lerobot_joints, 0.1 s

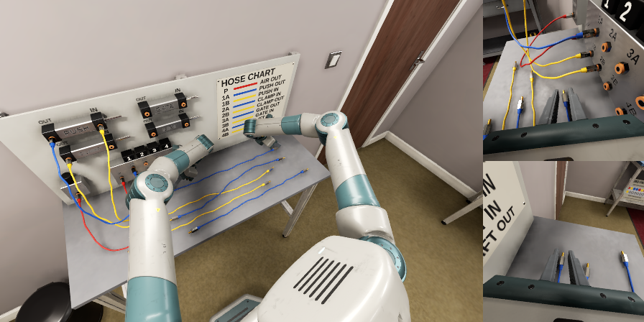R joints 99 37 -126 76 -112 90 -49, 710 -517 48, 3 -71 -71, -100 -4 0, 23. L joints 93 -10 -122 50 -94 104 -37, 714 81 51, 4 71 -71, 100 -7 0, 23. Torso joints 682. Base. Camera 111 124 868, 54 -38 -75, -51 -85 6
{"right_j1.pos": 98.8, "right_j2.pos": 36.7, "right_j3.pos": -125.8, "right_j4.pos": 76.3, "right_j5.pos": -111.7, "right_j6.pos": 90.0, "right_j7.pos": -49.0, "right_grip.pos": 18, "left_j1.pos": 93.0, "left_j2.pos": -9.6, "left_j3.pos": -121.6, "left_j4.pos": 50.3, "left_j5.pos": -93.5, "left_j6.pos": 103.8, "left_j7.pos": -37.4, "left_grip.pos": 18, "t1.pos": 681.8, "forward.pos": 0.0, "left.pos": 0.0, "turn_left.pos": 0.0}

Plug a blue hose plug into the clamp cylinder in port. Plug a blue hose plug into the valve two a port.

{"right_j1.pos": 98.8, "right_j2.pos": 36.6, "right_j3.pos": -125.8, "right_j4.pos": 76.5, "right_j5.pos": -111.7, "right_j6.pos": 90.2, "right_j7.pos": -48.8, "right_grip.pos": 18, "left_j1.pos": 93.1, "left_j2.pos": -9.2, "left_j3.pos": -121.6, "left_j4.pos": 50.8, "left_j5.pos": -93.5, "left_j6.pos": 103.8, "left_j7.pos": -37.2, "left_grip.pos": 18, "t1.pos": 681.8, "forward.pos": 0.1, "left.pos": 0.0, "turn_left.pos": 0.0}
